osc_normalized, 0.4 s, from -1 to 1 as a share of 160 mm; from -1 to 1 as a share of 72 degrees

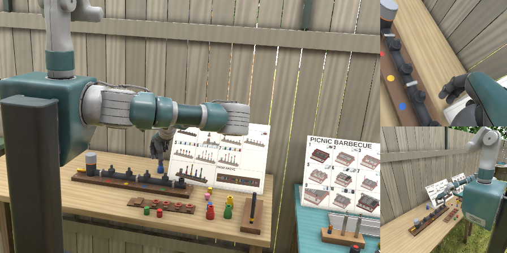R 496 -148 147, 0 0 -100, 83 56 0, 57, tips 14 11 124, 24 82 125, 6 83 125, -10 40 66, -21 39 59. Base. Camera -869 -568 745, 93 20 -30, 22 -97 5

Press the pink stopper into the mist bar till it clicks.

[-0.036, -0.491, -0.070, -0.004, -0.004, 0.215, -0.18, 0.000, 0.000, 0.000, 0.000, 0.000, 0.000, 0.000, 0.000, 0.000, 0.000, 0.000, 0.000, 0.000, 0.000, 0.000, 0.000, 0.000, 0.000]
